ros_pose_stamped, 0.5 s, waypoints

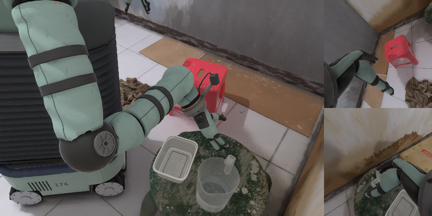R 534 -265 453, 74 23 -63, -5 -92 -39, 66, tips 13 0 105, 18 79 106, 4 78 105. L 325 405 512, 0 0 -100, -100 0 0, 81, tips 13 10 103, 18 -89 104, 3 -89 105. Camera 303 -686 984, 9 71 -70, 99 -12 1
right_pose: {position: {x: 0.5343, y: -0.2651, z: 0.4527}, orientation: {x: -0.897, y: 0.106, z: -0.392, w: 0.172}}
right_gripper: {position: 0.0660}
right_thumb: {thumb_x: 0.0129, thumb_y: 0.0000, thumb_z: 0.1049}
right_index: {index_x: 0.0177, index_y: 0.0788, index_z: 0.1056}
right_middle: {middle_x: 0.0035, middle_y: 0.0785, middle_z: 0.1053}
left_pose: {position: {x: 0.3246, y: 0.4051, z: 0.5119}, orientation: {x: 0.707, y: -0.707, z: 0.001, w: 0.001}}
left_gripper: {position: 0.0806}
left_thumb: {thumb_x: 0.0127, thumb_y: 0.0103, thumb_z: 0.1033}
left_index: {index_x: 0.0178, index_y: -0.0890, index_z: 0.1043}
left_middle: {middle_x: 0.0035, middle_y: -0.0895, middle_z: 0.1053}

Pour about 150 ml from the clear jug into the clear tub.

right_pose: {position: {x: 0.5448, y: -0.2643, z: 0.4383}, orientation: {x: -0.931, y: 0.214, z: -0.283, w: 0.081}}
right_gripper: {position: 0.0662}
right_thumb: {thumb_x: 0.0129, thumb_y: -0.0001, thumb_z: 0.1049}
right_index: {index_x: 0.0177, index_y: 0.0789, index_z: 0.1056}
right_middle: {middle_x: 0.0035, middle_y: 0.0788, middle_z: 0.1053}
left_pose: {position: {x: 0.3118, y: 0.4194, z: 0.5104}, orientation: {x: 0.707, y: -0.707, z: -0.001, w: 0.000}}
